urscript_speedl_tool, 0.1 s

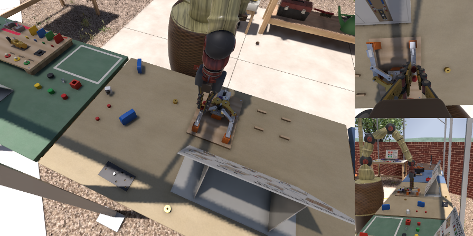R 124 561 433, 0 100 0, -92 0 38, 13. Base. Camera 1501, 3 83 55, 100 -4 0

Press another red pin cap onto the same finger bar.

speedl(in_tool([0.002, -0.001, 0.013, 0.00, 0.00, 0.00]), a=5)
rq_move(255)
set_base([0.000, 0.000, 0.00])
